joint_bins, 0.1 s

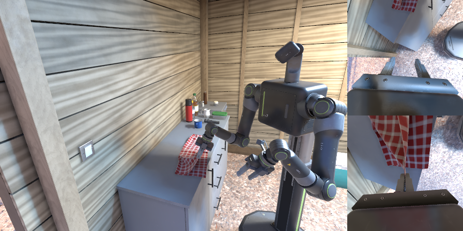R joints 12 0 113 -6 -99 125, 516 -234 131, 42 -9 -90, -73 55 -40, 2. L joints 21 20 121 51 -106 -77, 497 178 250, 32 -50 -81, -85 21 -47, 55. Torso joints 862. Camera 1047 769 830, -33 -88 -34, -93 37 -6

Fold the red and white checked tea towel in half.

129 126 124 128 130 128 1 128 128 128 128 128 128 127 128
